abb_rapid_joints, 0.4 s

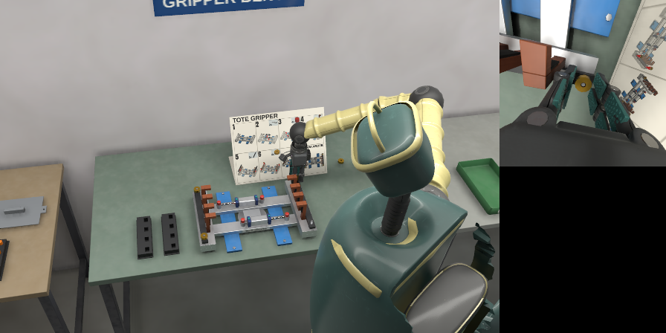R joints 96 63 56 99 -92 -62 163, 694 -457 95, -1 0 -100, 80 -60 0, 33. Torso joints 843. Base. Camera -256 759 1568, 52 -51 -68, -69 -72 2
MoveAbsJ [96.2,63.0,55.7,99.2,-91.8,-61.7,163.0], vmax, fine, tool0;
g_MoveTo 33.0;
Set_torso [842.7];
Set_base [0.0,0.0,0.0];

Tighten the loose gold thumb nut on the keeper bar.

MoveAbsJ [97.7,63.2,54.9,100.0,-92.0,-62.0,137.6], vmax, fine, tool0;
Set_torso [834.2];
Set_base [0.1,0.0,0.0];
